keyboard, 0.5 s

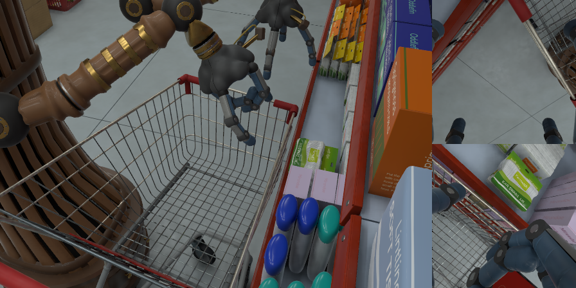R 100 604 754, 58 79 -19, -32 0 -95, 140, tips 0 -80 179, -15 0 140, 0 80 179, 26 0 110. L 181 660 1115, 0 100 0, -31 0 -95, 195, tips 0 110 179, 110 0 179, 0 -110 179, -110 0 179. Camera 1612, 1 68 74, 100 -1 0

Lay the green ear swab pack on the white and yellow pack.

esc
